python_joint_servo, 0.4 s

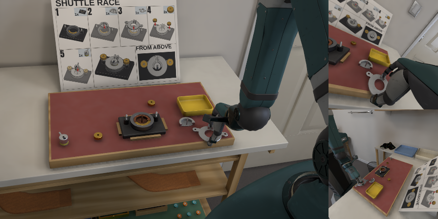R joints 24 51 134 -49 18, 473 -161 42, 22 10 -97, 77 -62 11, 40, tips 15 8 124, 15 82 126, 7 45 63. Torso joints 716. Base. Camera -46 398 689, 63 -47 -62, -53 -84 9
arm.servo_j([0.428, 0.887, 2.331, -0.860, 0.314])
arm.gripper.move(0.040)
arm.move_thumb(0.015, 0.008, 0.124)
arm.move_index(0.015, 0.082, 0.126)
arm.move_middle(0.007, 0.045, 0.063)
torso.move(0.716)
base.move(0.000, 0.000, 0.000)

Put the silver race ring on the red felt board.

arm.servo_j([0.428, 0.896, 2.326, -0.864, 0.314])
arm.gripper.move(0.041)
arm.move_thumb(0.015, 0.006, 0.125)
arm.move_index(0.015, 0.085, 0.126)
